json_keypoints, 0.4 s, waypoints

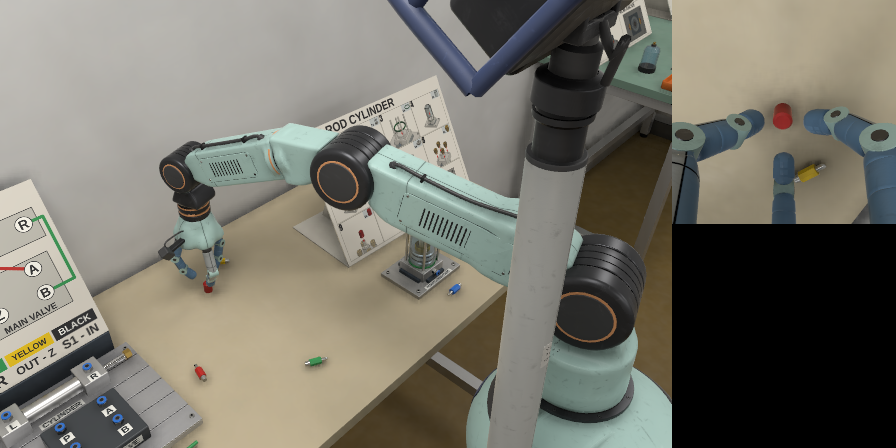R 634 282 49, 0 0 -100, 99 -11 0, 36, tips 0 -26 147, 22 13 146, -23 13 147. Base. Camera -307 653 916, 64 -47 -61, -60 -80 0
{"arm": {"points": [634.1, 282.2, 168.6, 606.2, 285.5, 48.6, 661.8, 279.3, 48.5], "thumb": [0.0, -25.8, 146.7], "index": [22.4, 12.9, 146.4], "middle": [-22.7, 13.0, 146.9]}, "base": [0.0, 0.0, 0.000]}

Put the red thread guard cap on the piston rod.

{"arm": {"points": [632.9, 283.6, 139.9, 605.8, 286.4, 19.8, 661.0, 280.5, 20.0], "thumb": [0.0, -25.6, 146.6], "index": [22.5, 12.9, 146.4], "middle": [-22.9, 13.0, 146.9]}, "base": [0.4, -0.2, 0.000]}
